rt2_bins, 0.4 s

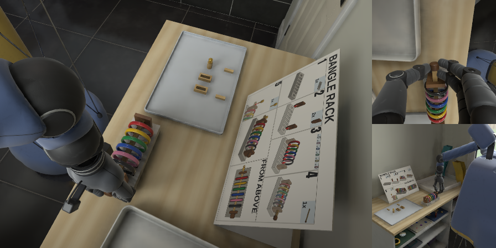R 706 -361 74, 0 1 -100, -100 6 0, 14, tips 0 -19 176, 15 18 178, -15 17 178. Base. Camera 900 -469 678, -13 48 -86, 93 36 6

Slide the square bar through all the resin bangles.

0 127 131 128 128 128 128 255 128 128 128 128 128 128 128 128 128 128 128 128
